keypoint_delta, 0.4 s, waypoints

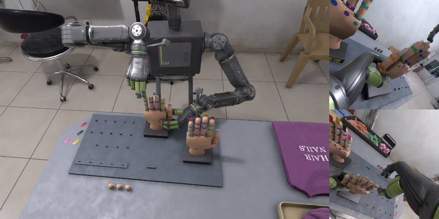R -109 589 620, -3 100 -9, -10 -9 -99, 38, tips 15 20 124, 24 73 125, 6 73 125, -10 40 66, -21 39 60. L -36 769 619, -98 15 11, 11 1 99, 22, tips 15 -29 124, 24 -66 125, 7 -66 125, -11 -43 56, -22 -41 51. Base. Camera 871, -3 75 66, 100 4 0

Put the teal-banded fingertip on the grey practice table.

R504503507502500505499500497t500500500i500500500m500500500r500500500l500500500 L499503499499500489501501518t501472489i497518494m499516493r500500500l500500500 B500500500
